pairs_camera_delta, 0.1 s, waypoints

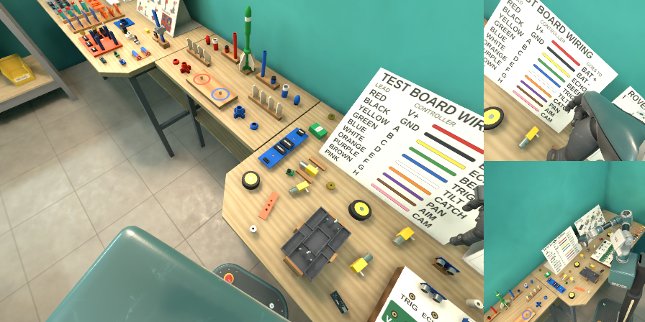R 460 129 438, -1 52 85, 67 -63 39, 53, tips 15 0 124, 15 93 126, 6 44 75, -10 40 66, -21 39 60. Base. Head 28 58. Camera 1380, 0 -53 -85

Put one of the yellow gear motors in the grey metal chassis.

position x=+0 y=+9 z=+14 rotation rx=-0.3 ry=-0.1 rz=-0.4 thumb thumb_x=+0 thumb_y=+0 thumb_z=+0 index index_x=+0 index_y=+0 index_z=+0 middle middle_x=+0 middle_y=+0 middle_z=+0 ring ring_x=+0 ring_y=+0 ring_z=+0 little little_x=+0 little_y=+0 little_z=+0 | base forward=+0 left=+0 turn_left=+0.0
